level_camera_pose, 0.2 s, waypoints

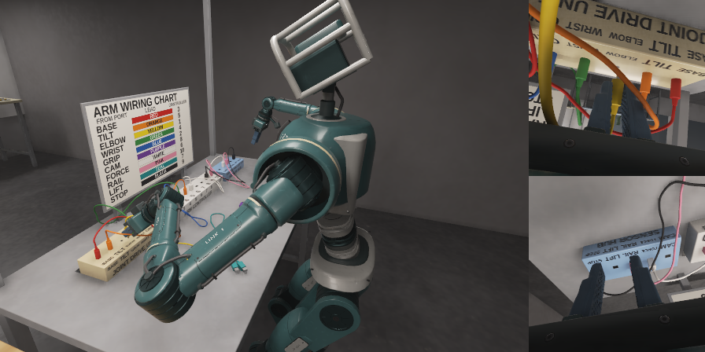R -37 405 1427, -33 94 11, -33 0 -94, 30. L -395 500 736, -72 65 25, -33 0 -95, 12. Base. Camera 598, 1 39 92, 100 -3 0
R491601607467594511467500406030 L401625434428565525467500405012 B500500500

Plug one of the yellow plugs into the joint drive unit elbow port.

L401625434428565525467500405000
